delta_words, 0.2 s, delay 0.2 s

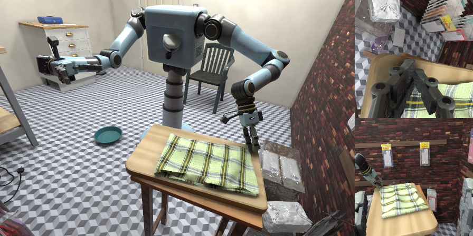R -291 194 554, 87 -9 -49, -49 1 -87, 104. L 326 423 479, 27 82 -50, -8 -50 -86, 0. Camera 1174, 4 54 84, 100 -7 0

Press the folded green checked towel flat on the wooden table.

R right 0 L down 3 tipaway 0
